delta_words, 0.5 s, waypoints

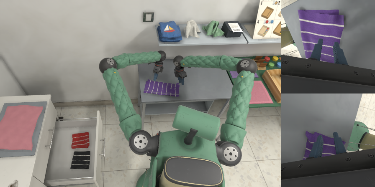R 387 1317 1139, 24 94 -26, 43 -34 -84, 28. L 169 1329 1189, -14 93 -34, 36 37 86, 28. Base. Camera 2120, 2 79 61, 100 -3 0

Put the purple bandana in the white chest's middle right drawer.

R left 7 near 48 tipaway 8 ccw 17 tipleft 8 open 3 L right 58 up 1 near 5 tipaway 5 cw 22 tipright 8 open 3 B500500500
